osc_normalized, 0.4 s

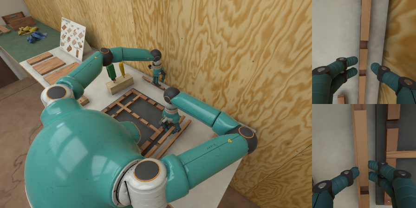R 357 -79 93, -5 -4 -100, -1 100 -4, 12, tips 0 -16 144, 12 13 146, -12 13 146. L 652 232 63, 17 -1 -99, 98 -2 17, 23, tips 0 21 145, 12 -19 146, -12 -20 146. Base. Camera -32 -346 794, 50 46 -73, 65 -76 -3

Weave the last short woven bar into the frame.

[0.087, 0.584, -0.048, 0.000, 0.000, 0.000, 0.99, 0.000, 0.000, 0.000, 0.000, 0.000, 0.000, 0.000, 0.000, 0.000, 0.000, 0.000, 0.000, 0.000, 0.000, 0.000, 0.63, 0.000, 0.000, 0.000, 0.000, 0.000, 0.000, 0.000, 0.000, 0.000, 0.000, 0.000, 0.000]
